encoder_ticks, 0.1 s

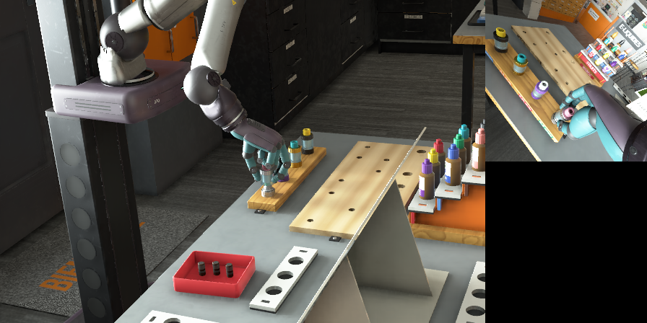R joints -11 60 -58 106 -79 -70 60, 511 -159 63, -2 2 -100, 91 42 -1, 20, tips 16 29 124, 24 64 126, 6 63 125, -10 42 56, -22 41 51. Torso joints 681. Base. Camera 1266 -1505 733, -48 79 -38, 87 49 -8
1928,2728,1387,3250,1152,1249,2727,20,16,29,124,24,64,126,6,63,125,-10,42,56,-22,41,51,681,0,0,2048

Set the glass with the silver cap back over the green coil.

1934,2738,1396,3248,1163,1252,2719,5,16,44,120,23,55,123,6,55,123,-11,42,56,-21,41,52,681,0,0,2048
